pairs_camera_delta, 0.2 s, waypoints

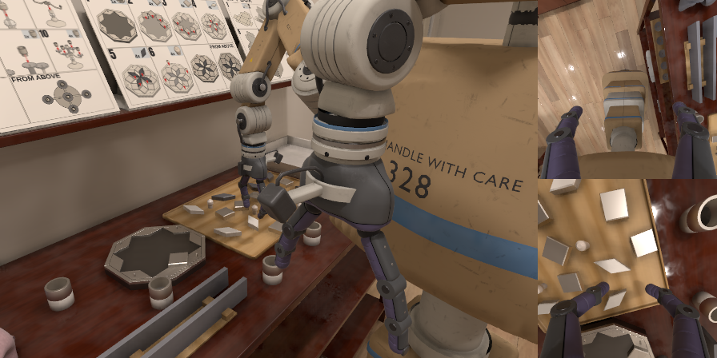R -40 75 922, -2 92 40, 55 34 -76, 52, tips 0 -34 146, 0 34 147. L 64 113 354, -1 92 40, -64 -31 70, 126, tips 0 75 146, 0 -74 147. Base. Camera 1276, 1 -92 -40

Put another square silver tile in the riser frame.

R: position x=+36 y=-10 z=+35 rotation rx=+0.3 ry=-5.3 rz=-2.9 grip=+1 thumb thumb_x=+0 thumb_y=+0 thumb_z=+0 index index_x=+0 index_y=+0 index_z=+0 | L: position x=+0 y=+0 z=+0 rotation rx=+0.0 ry=+0.0 rz=+0.1 | base forward=+0 left=+0 turn_left=+0.0
